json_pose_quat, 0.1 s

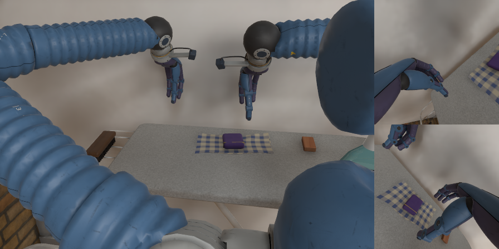R 659 204 1028, 0 0 -100, 99 15 0, 98, tips 15 -15 141, 23 98 142, 6 98 142, -11 99 137. L 713 431 1028, -3 0 -100, -100 1 3, 21, tips 15 -24 144, 23 -60 142, 6 -60 142, -11 -61 137. Camera -220 185 1407, 87 20 -44, 20 -98 -3
{"right": {"position": [0.659, 0.204, 1.028], "rotation": [0.001, -0.654, -0.757, 0.000], "gripper": 0.098, "thumb": [0.015, -0.015, 0.141], "index": [0.023, 0.098, 0.142], "middle": [0.006, 0.098, 0.142], "ring": [-0.011, 0.099, 0.137]}, "left": {"position": [0.713, 0.431, 1.028], "rotation": [0.012, 0.703, -0.711, -0.009], "gripper": 0.021, "thumb": [0.015, -0.024, 0.144], "index": [0.023, -0.060, 0.142], "middle": [0.006, -0.060, 0.142], "ring": [-0.011, -0.061, 0.137]}}

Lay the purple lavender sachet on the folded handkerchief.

{"done": true}
